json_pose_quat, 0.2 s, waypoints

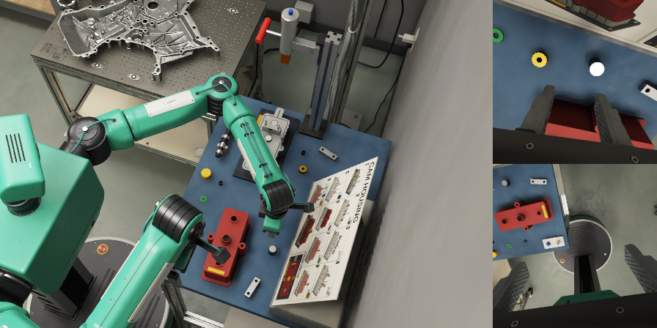R 501 -18 524, 0 0 -100, 0 -100 0, 110. L 615 274 127, -1 0 -100, 13 -99 0, 46. Base. Camera 747 -351 1672, -16 45 -88, 94 34 1
{"right": {"position": [0.501, -0.018, 0.524], "rotation": [0.001, 1.000, 0.000, -0.001], "gripper": 0.110}, "left": {"position": [0.615, 0.274, 0.127], "rotation": [0.001, -0.998, -0.063, 0.003], "gripper": 0.046}, "base": [0.000, 0.000, 0.000]}

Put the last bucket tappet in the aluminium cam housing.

{"right": {"position": [0.501, -0.018, 0.523], "rotation": [0.001, 1.000, 0.000, 0.000]}, "left": {"position": [0.627, 0.247, 0.102], "rotation": [-0.001, -1.000, -0.011, 0.000]}}
